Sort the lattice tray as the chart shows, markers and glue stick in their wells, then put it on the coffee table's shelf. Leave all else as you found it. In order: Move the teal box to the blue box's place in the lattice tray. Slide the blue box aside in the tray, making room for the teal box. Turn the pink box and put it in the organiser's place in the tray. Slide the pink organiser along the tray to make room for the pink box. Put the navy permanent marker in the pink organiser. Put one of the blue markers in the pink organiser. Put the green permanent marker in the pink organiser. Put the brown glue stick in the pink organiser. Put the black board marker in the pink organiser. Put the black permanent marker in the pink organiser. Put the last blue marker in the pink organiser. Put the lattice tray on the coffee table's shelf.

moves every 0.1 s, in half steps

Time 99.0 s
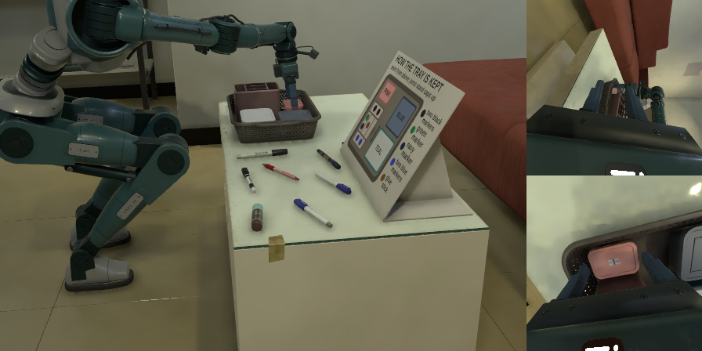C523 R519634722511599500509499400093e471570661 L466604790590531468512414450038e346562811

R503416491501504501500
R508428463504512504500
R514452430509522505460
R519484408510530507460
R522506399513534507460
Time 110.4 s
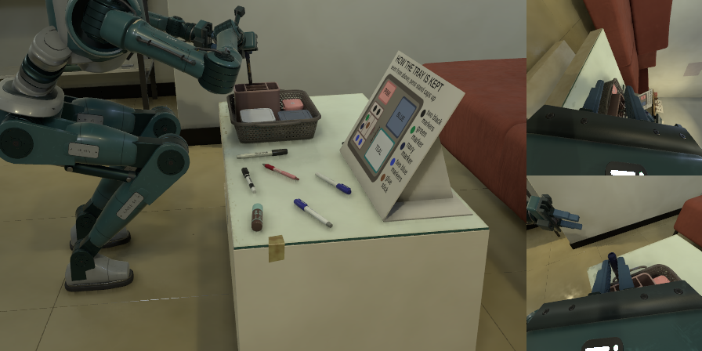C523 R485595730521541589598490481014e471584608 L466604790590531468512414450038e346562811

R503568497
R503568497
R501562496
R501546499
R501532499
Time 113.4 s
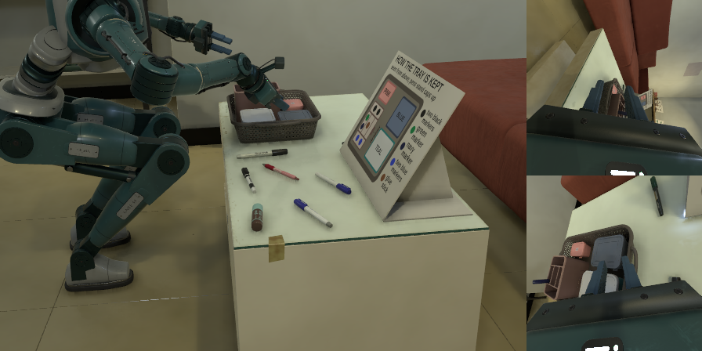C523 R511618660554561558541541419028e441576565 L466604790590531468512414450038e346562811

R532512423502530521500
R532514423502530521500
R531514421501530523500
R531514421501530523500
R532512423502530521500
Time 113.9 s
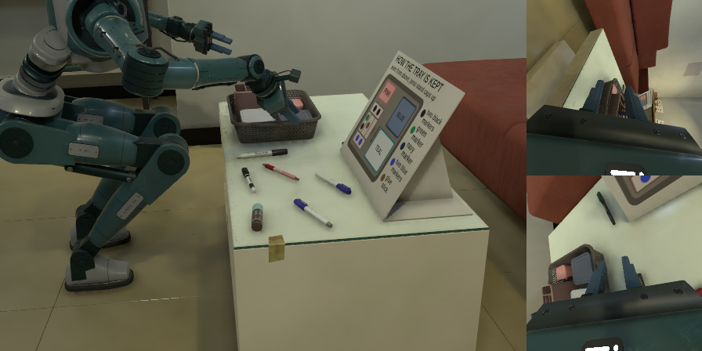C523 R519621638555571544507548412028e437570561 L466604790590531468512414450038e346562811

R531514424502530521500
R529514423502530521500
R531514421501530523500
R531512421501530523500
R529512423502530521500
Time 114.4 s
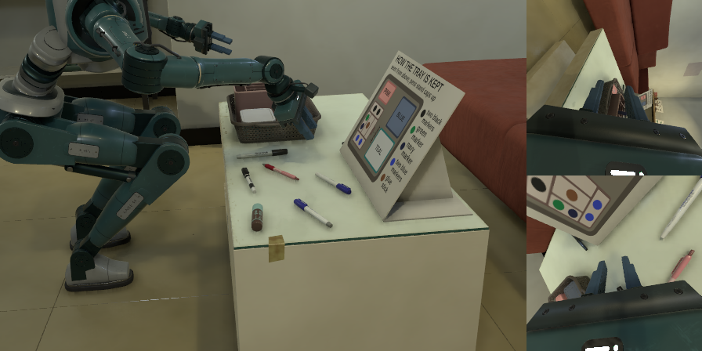C523 R527625617550581531473548417028e437569561 L466604790590531468512414450038e346562811

R529514423502530521500
R528514424501530523500
R529512423501530523500
R531510421502530521500e527504518
R529512423500530520500
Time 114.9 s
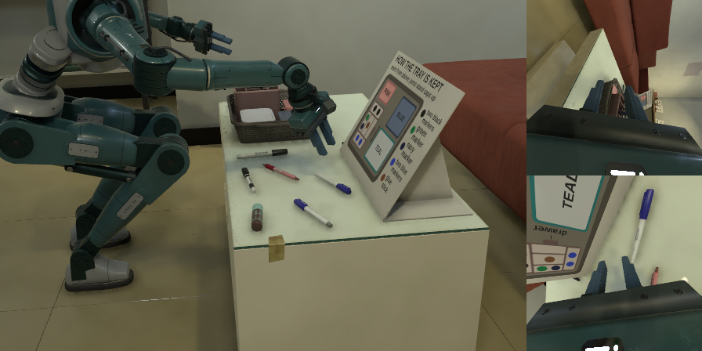C523 R535628594538591520439540432028e443571564 L466604790590531468512414450038e346562811

R529512423499530521500
R528514424501530523500
R527518431500528520500
R523526439500524517500
R513538463499514510500
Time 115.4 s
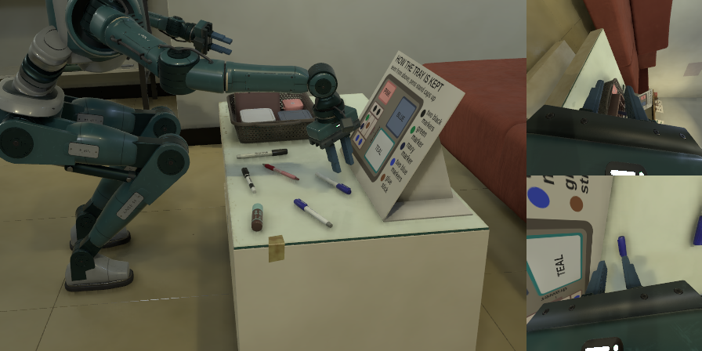C523 R542632576525596514418528450028e455573575 L466604790590531468512414450038e346562811

R505542486499506504500
R501530496
hold
hold
hold
R500500500
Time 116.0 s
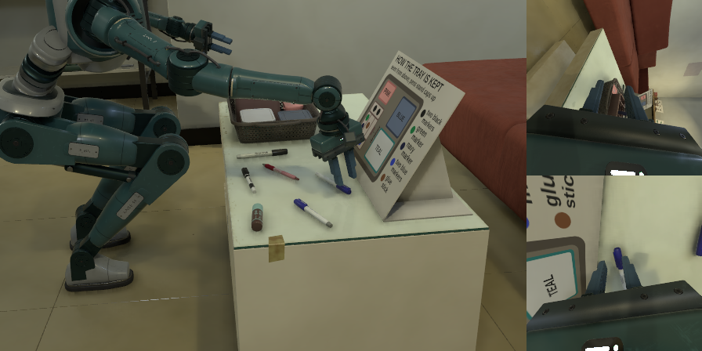C523 R543639573522597512415525453028e457575578 L466604790590531468512414450038e346562811

hold
hold
R499516499
R497530500501498499500
R499534501
R499528499
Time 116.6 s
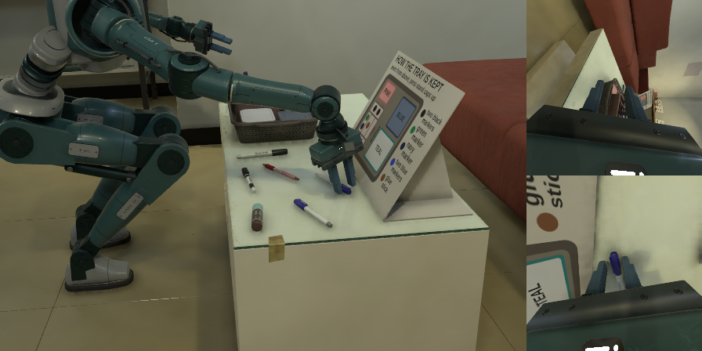C523 R542645573523596513416526453028e457577579 L466604790590531468512414450038e346562811

R500518500
R500512500500500500480
hold
hold
hold
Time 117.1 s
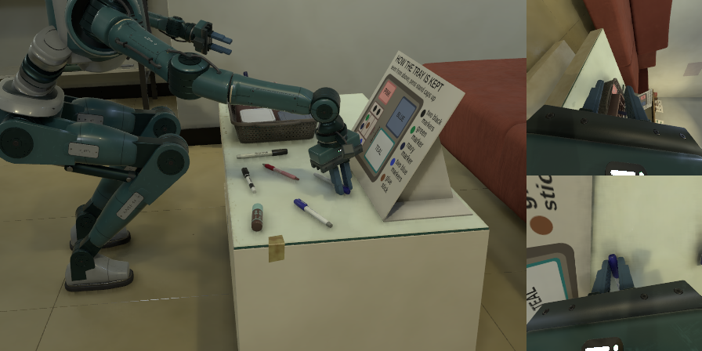C523 R542645572522597513415526453014e457578579 L466604790590531468512414450038e346562811

hold
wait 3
R504502507
R503478508500498497500
R499448513500496497500
R489438529498490490500
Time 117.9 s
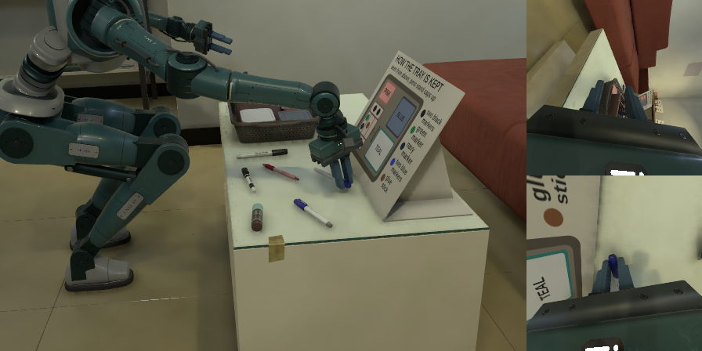C523 R542640574524596513417527452014e456576577 L466604791590531468512414450038e346562811

R479450554498482482500
R471458571499478477500
R468458580501476476500
R467458584501474473500
R467458584501474473500
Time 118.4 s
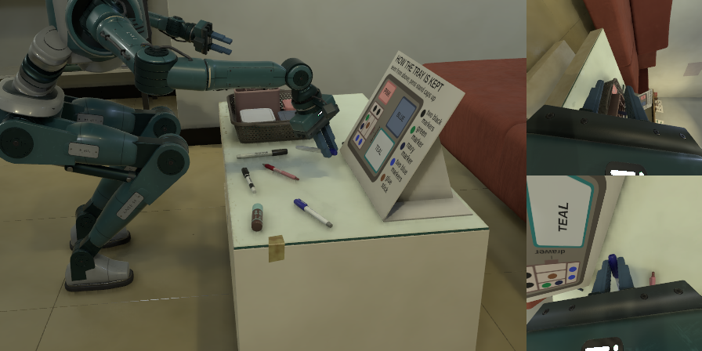C523 R535627592541590517435541436013e441570563 L466604790590531468512414450038e346562811

R470458584499474475500
R471458586499474475500
R471460586499474472500
R472462584499474472500
R475460587498472473500
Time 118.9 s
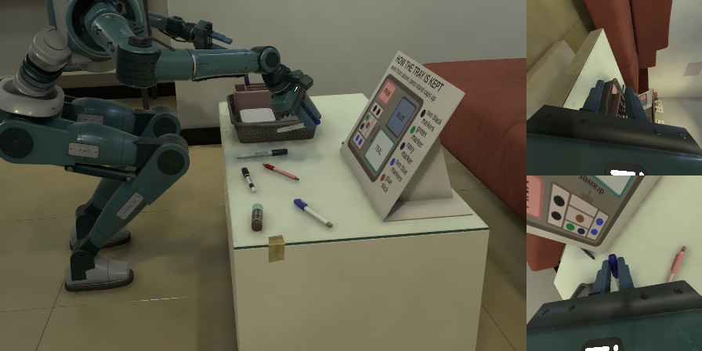C523 R528616615557578527464553423013e435566559 L466604790590531468512414450038e346562811

R478460587499474475500
R480462588499474475500
R481464587498474473500
R482464588499474472500
R485466588499474472500e522516515
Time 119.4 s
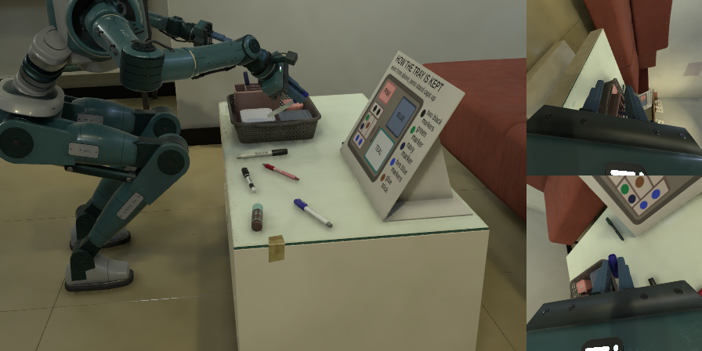C523 R522606639566563541498556417013e437569560 L466604790590531468512414450038e346562811

R487466589498474473500
R488466588498474473500
R485468588499474475500
R481470587499474475500
R478470587499476472500
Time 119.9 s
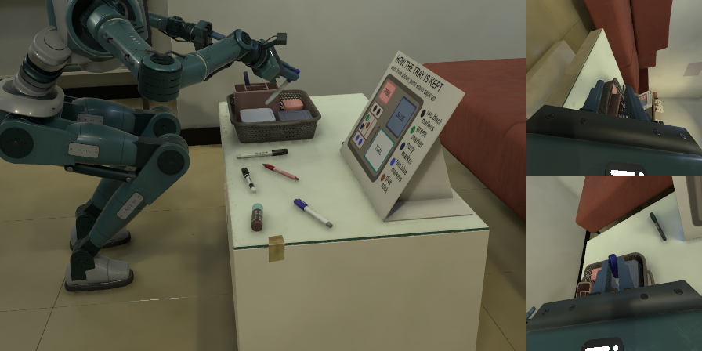C523 R519598661568549555528551419013e445576567 L466604790590531468512414450038e346562811

R472470587499476472500
R467472584498474473500e528526535
R464474584498474473500e528522535
R458474584499474472500e525524538
R454476583498474473500
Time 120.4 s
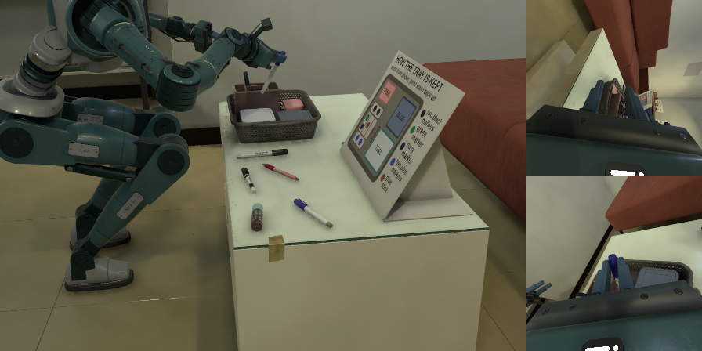C523 R511591684564533569558538428013e452584577 L466604790590531468512414450038e346562811

R448478580498474473500
R444478579499474475500e513546551
R441478579499474475500e504562559
R440480578498474473500e499566565
R437480578499474472500e495562569
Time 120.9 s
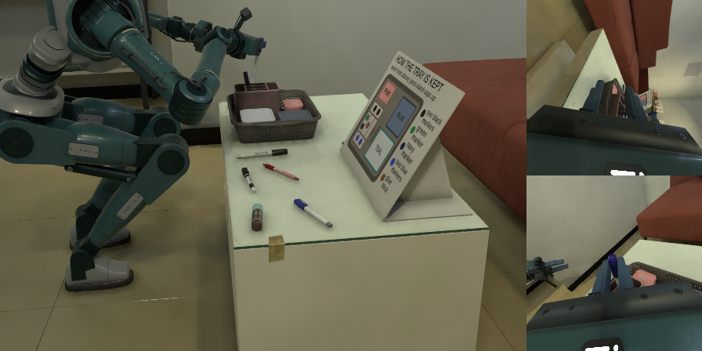C523 R494585709550520584583517447013e455597592 L466604790590531468512414450038e346562811

R435480577499474472500e492556572
R437484575498476473500e490550574
R440488572498476476500e490542571
R456506552500482483500e484534548
R477530527501490490500e472530520
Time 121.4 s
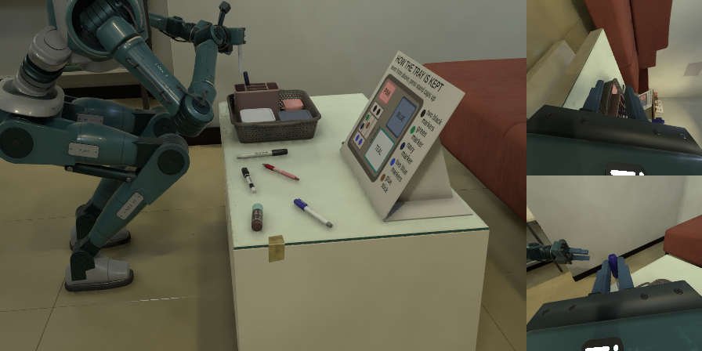C523 R479582728535512593594496466013e452610610 L466604791590531468512414450038e346562811

R490532510e475522503
Re489510500
hold
hold
hold
R500514497e484510499
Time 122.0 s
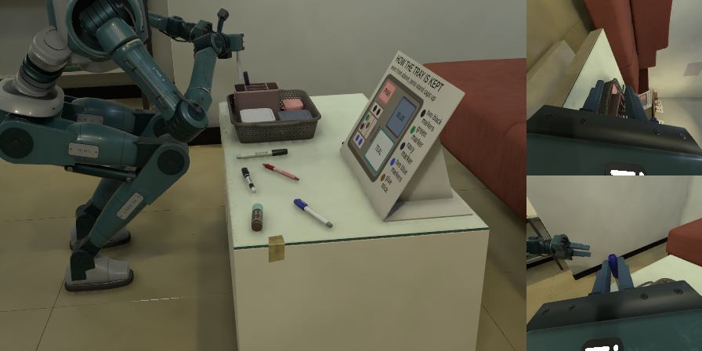C523 R478586729533511594594495467013e449613611 L466604790590531468512414450038e346562811

R497526494499500499500e467522499
R498534496e460526501
R500538497e460526501
R501546496
R501556496
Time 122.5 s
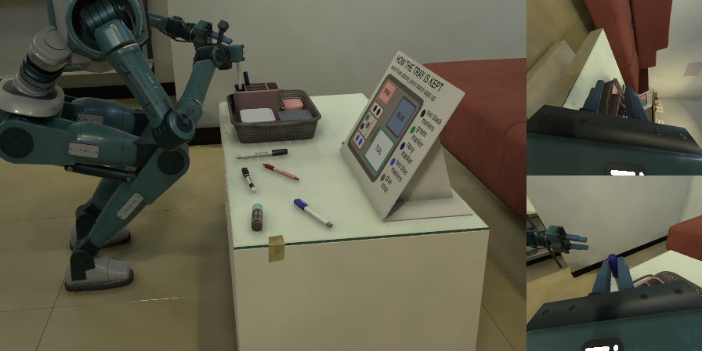C523 R477595728533511594594494467013e440618610 L466604790590531468512414450038e346562811

R500562497e488500478
R500564497e495496479
R500558497e498496482
R500548497e498496487
R500536497e497498492
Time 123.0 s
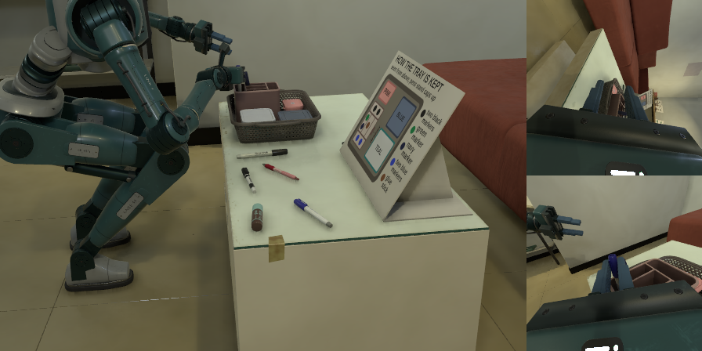C523 R477610727533511594594494467013e438618605 L466604790590531468512414450038e346562811

R500526497499500501500e496500496
R500514500e499500499
R500504500500500500515
hold
R500500500
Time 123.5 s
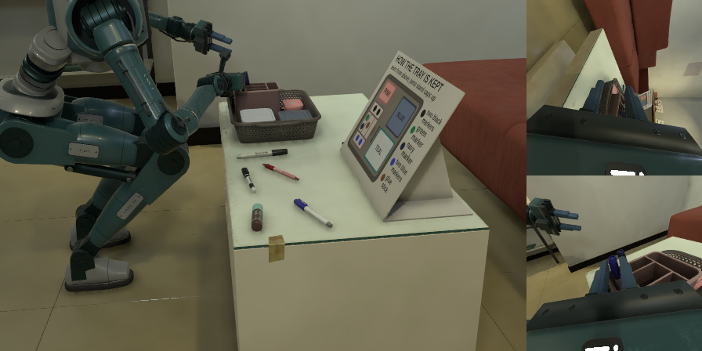C523 R477615727533511594594494467020e437618604 L466604790590531468512414450038e346562811

hold
R500496500
R497472492
R501448479500502503500e497498489
R522452454496510510500e485500483
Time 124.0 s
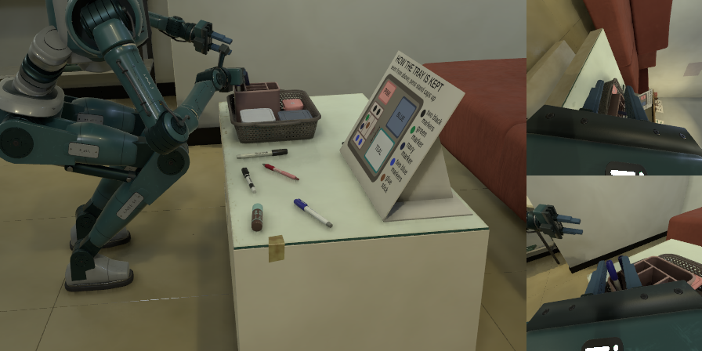C523 R477611725533511594594494467028e437618603 L466604790590531468512414450038e346562811

R544470434492516517500e478500476
R560486419489520520500e486492465
R566498414486520523500
R569502411488522524500
R570500412488524524500
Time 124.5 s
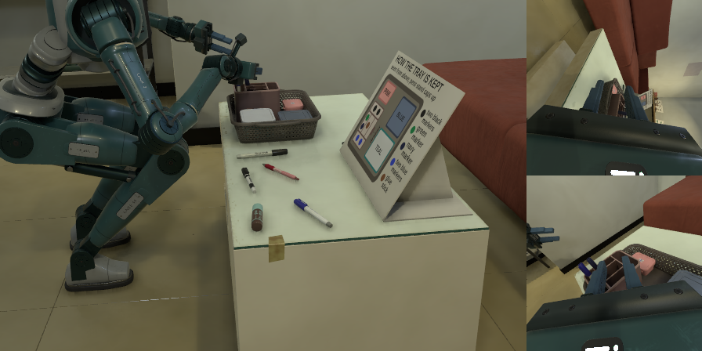C523 R491605706544526586588507452028e436614593 L466604790590531468512414450038e346562811

R570502412486524526500
R570502412486524526500
R569502411488522524500e520456461
R566502414488522524500e522454463
R555502425489520520500
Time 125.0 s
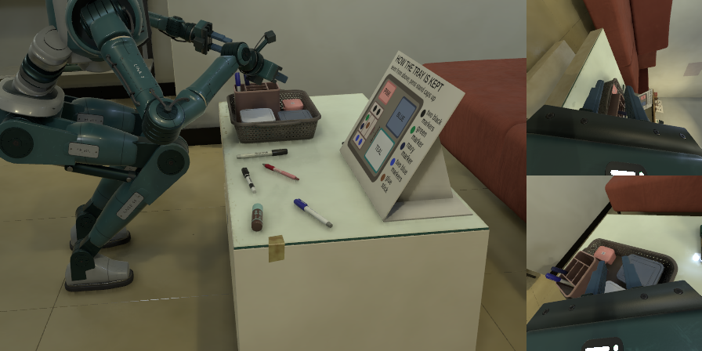C523 R511605679553548569570521432028e441603583 L466604790590531468512414450038e346562811

R542500444492514514500
R523500470495508509500
hold
hold
R500500500
hold
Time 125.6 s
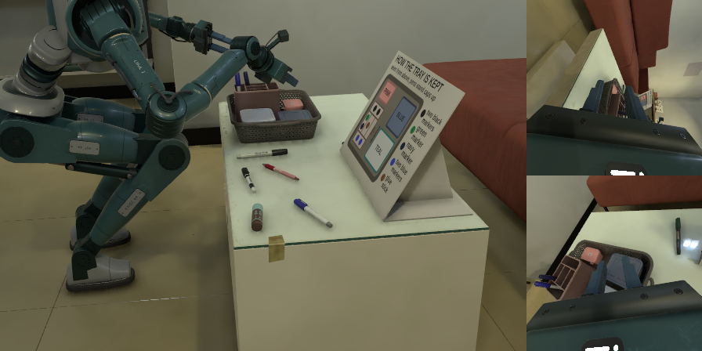C523 R516605671554555564564523426028e442600581 L466604790590531468512414450038e346562811

B500499505
B499498515
B498496526
B498494536
B498492546
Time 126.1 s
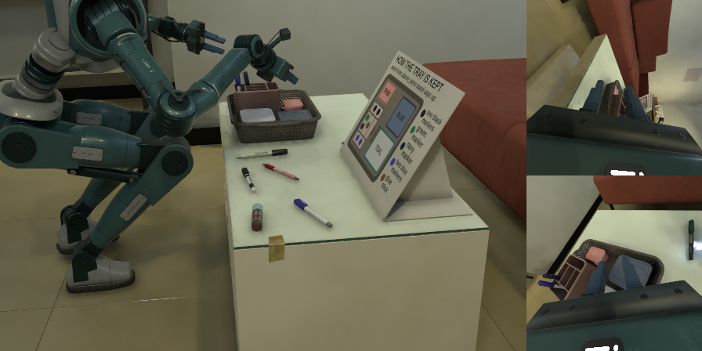C523 R516605679550555567569523431028e449600584 L458604795592531474515414451038e337562807

B497491554
R500500500 B497490562
B497489568
B496488573
B496487577
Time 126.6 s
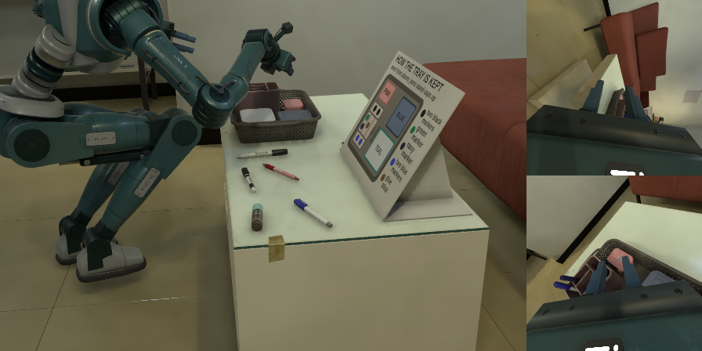C523 R514605703535555576581523447028e470600598 L432604804595531494525414455038e308562788

B496486580
B496486580
B496487579
B497488577
B497488573
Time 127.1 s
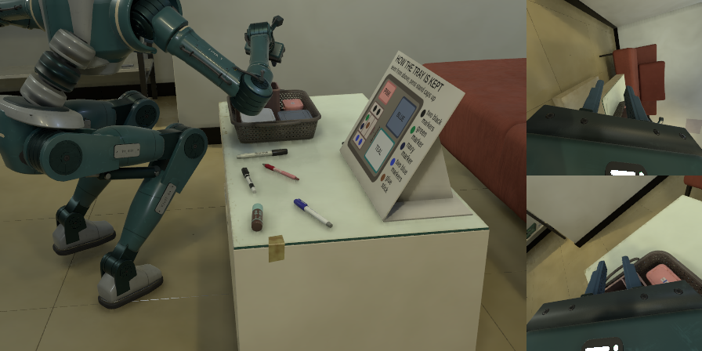C523 R501605735511555583594523473028e491600621 L394604807592531522537414465038e280562755

B497489568
B497490562
B497491554
B497492545
B498494536
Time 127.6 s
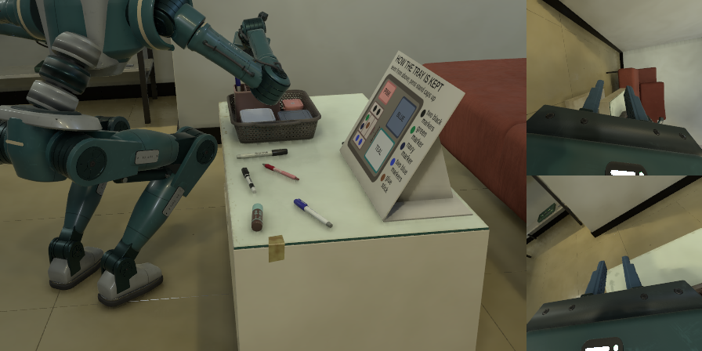C523 R484605758490555583597523497028e501600642 L362604801584531544545414475038e266562727

B499496526
B499498516
hold
hold
hold
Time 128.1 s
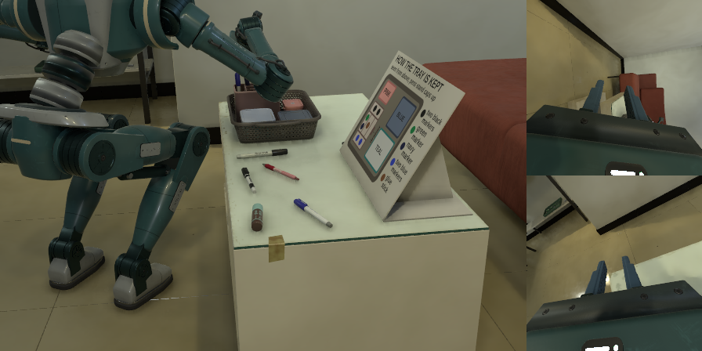C523 R480605762485555582597523502028e502600648 L356604799582531549546414477038e264562720

hold
R524510478493506502500
R547518456483514503500
R564520439476520505500
R570522432472522506500
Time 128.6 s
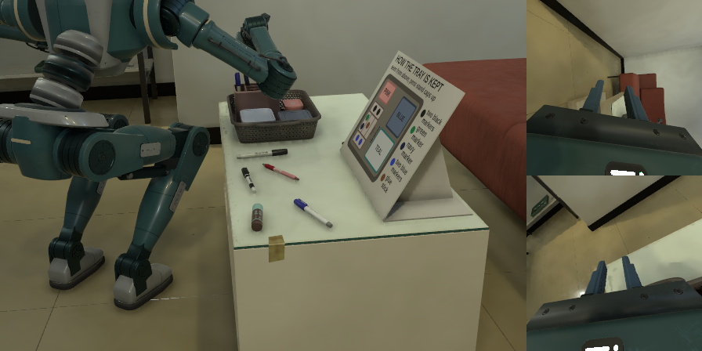C523 R488608754491563577597525491028e505595641 L356604799582531549546414477038e264562720

R575524427472522506500
R576524429472522506500
R575524427472524506500
R575522427472524506500
R576522426472522506500
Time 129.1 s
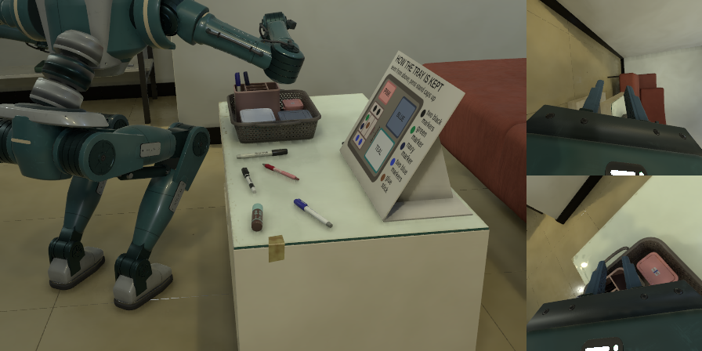C523 R506613736501579562591525467028e510582628 L356604799582531549546414477038e264562720

R575522425472522506500
R573522426472522506500
R573522426470524505500
R573522423470524505500
R573520423473522505500
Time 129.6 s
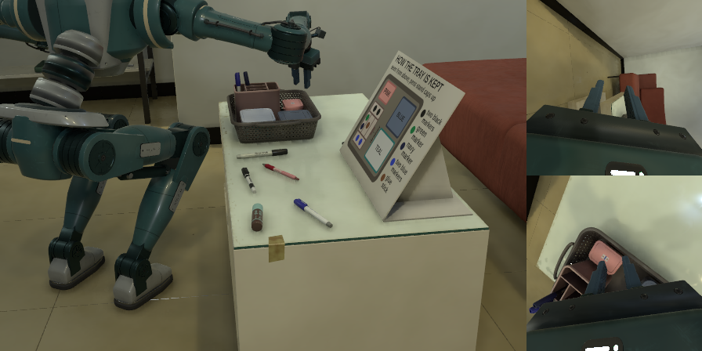C523 R528619714507593536578518440028e512569620 L356604799582531549546414477038e264562720

R573520426473522505500
R573520426472522506500
R572520425472524506500
R572518425470524505500
R572518425470522505500
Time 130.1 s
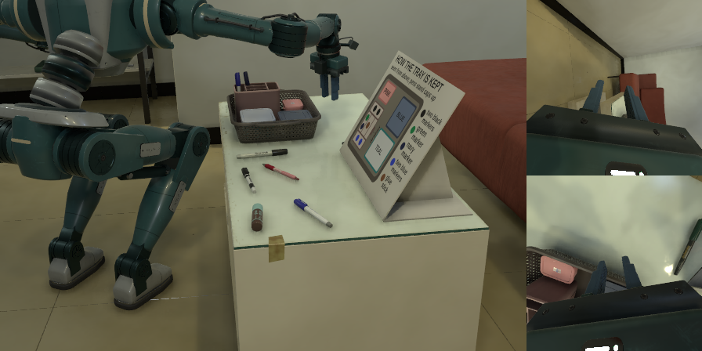C523 R546624696506599513564506423028e512567620 L356604799582531549546414477038e264562720

R572518425472522506500
R570518426473522505500
R572516428472522504500
R572516428472522504500
R570518429472522504500
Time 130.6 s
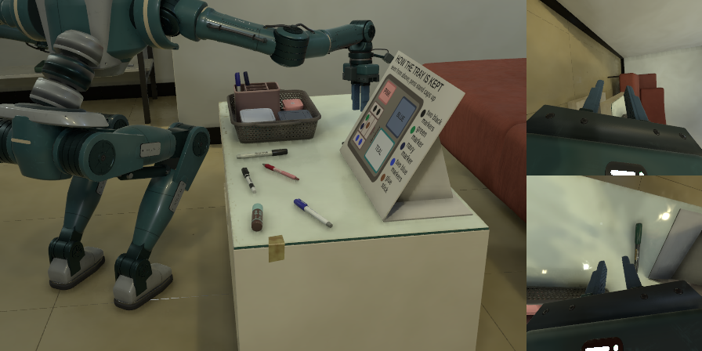C523 R565628675500599487546489412028e513574629 L356604799582531549546414477038e264562720

R564522436475520503500
R554530449477516503500
R532538470486510500500
R512540490
R504526498
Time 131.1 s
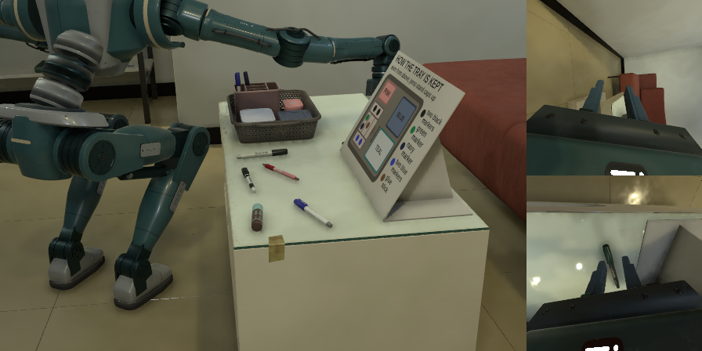C523 R577638661492595471534475409028e514577645 L356604799582531549546414477038e264562720

R503510503499498499500
hold
hold
R500500500
hold
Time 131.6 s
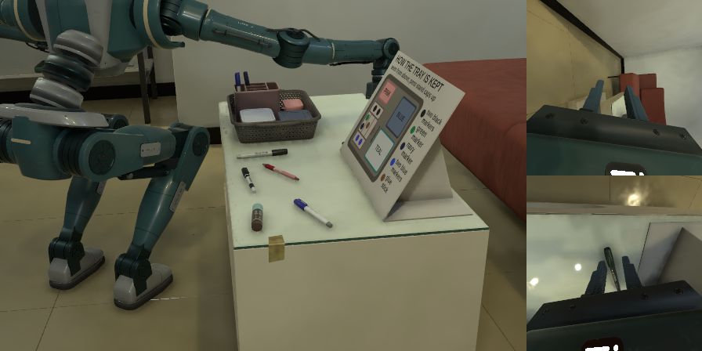C523 R577639661493595470534474410028e514577646 L356604799582531549546414477038e264562720

hold
hold
R500514503500502500500
R499530504500504500500
R497534503500504500500
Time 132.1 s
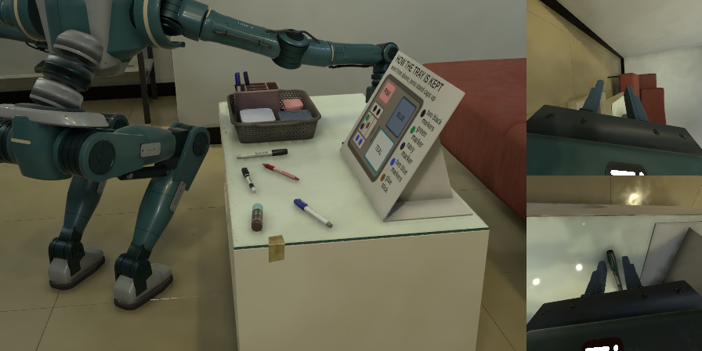C523 R577643662492595470533474409028e514578648 L356604799582531549546414477038e264562720

R500528500
R500516500
R500510500500500500480
hold
R501508496499500499500
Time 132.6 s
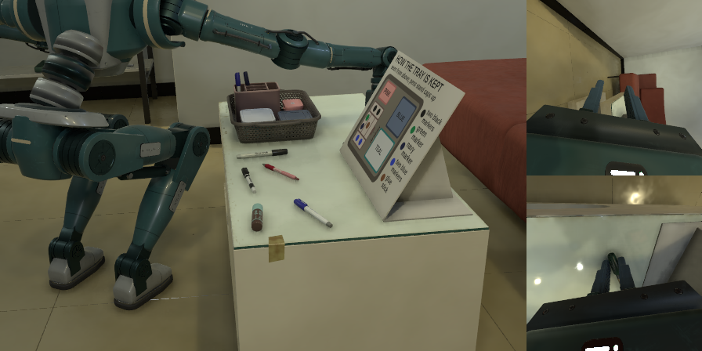C523 R577645662492595471532475409014e513579650 L355604799582531549546414478038e264562720

hold
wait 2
R500502497
R500476497
R496448502501498499500
R481432515508492500500
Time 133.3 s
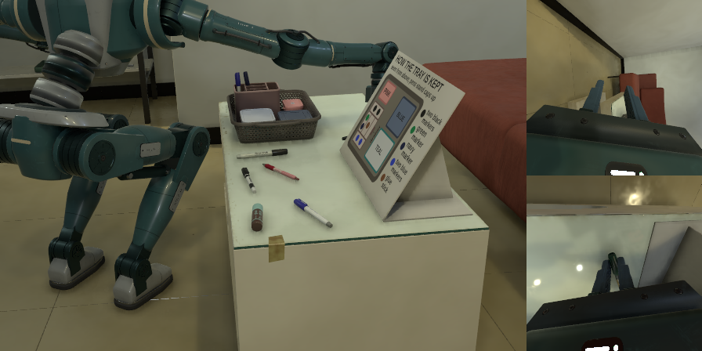C523 R577640662493595471533474409014e514578645 L356604799582531549546414477038e264562720

R461434529516486501500
R449436537520480500500
R440432542524478501500e495466427
R435430548526476502500
R433430550524474501500
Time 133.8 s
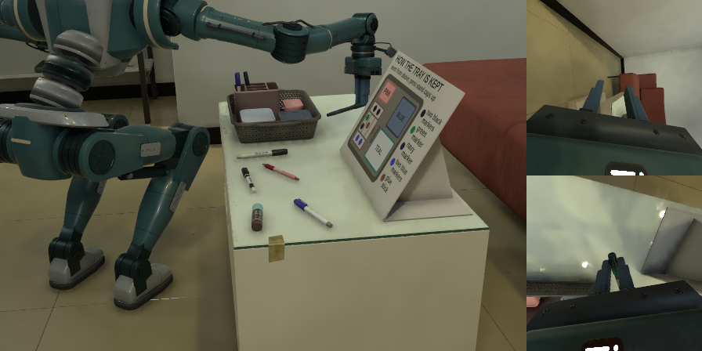C523 R564621673499599488549490413014e513569625 L356604799582531549546414477038e264562720

R429434551524474501500
R425440556527474501500
R422446561528474502500
R418452566528474502500e488416480
R418460566527474501500e488448486
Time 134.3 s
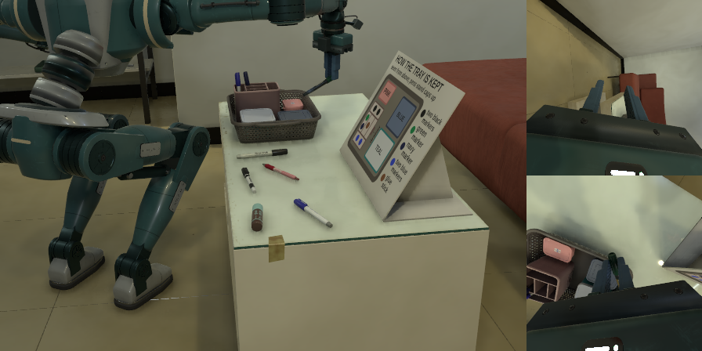C523 R546607687500600508567505426014e511546616 L356604799582531549546414477038e264562720

R418464566527474501500
R417466567527474501500
R415470569528474499500
R414474570528474499500
R413474569527474501500
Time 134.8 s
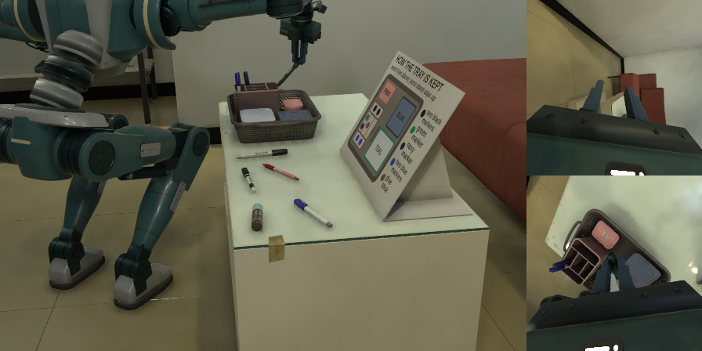C523 R521598706496594533584521450014e510544614 L356604799582531549546414477038e264562720

R413476569527474501500
R413480569525474499500
R414482570527474498500
R414482570527474498500
R411482567525476499500
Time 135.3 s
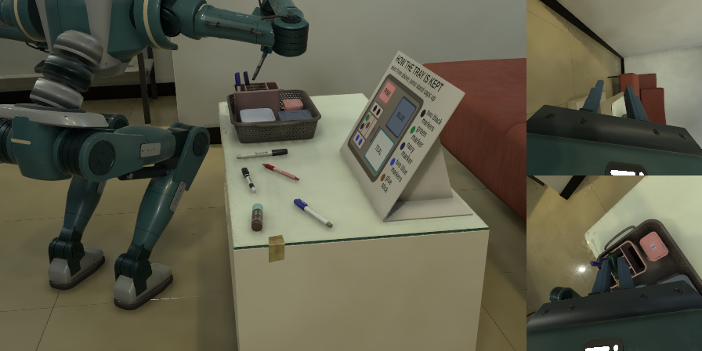C523 R497592725487584552593528478014e513568625 L356604799582531549546414477038e264562720

R411484567525476499500
R410486566525474499500
R410486566525474499500
R411484564525476499500
R411484564525476499500
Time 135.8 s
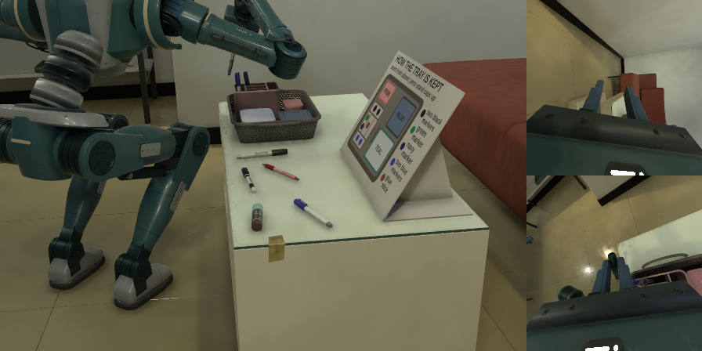C523 R473589743474571565595529507014e511585645 L356604799582531549546414478038e264562720

R410486563525474499500
R410486563525474499500
R410486563525476499500
R412486563524476501500
R411488562523476499500
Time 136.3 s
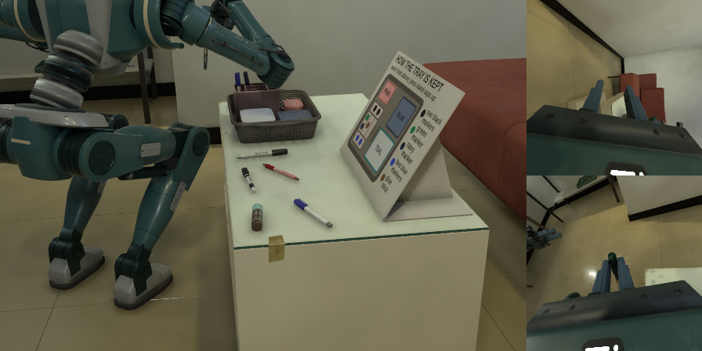C523 R448585760458556572591523535014e503595666 L356604799582531549546414478038e264562720

R411488562524476498500
R410490560525476499500
R410492560524478501500
R411494562523478499500
R411494559523478499500
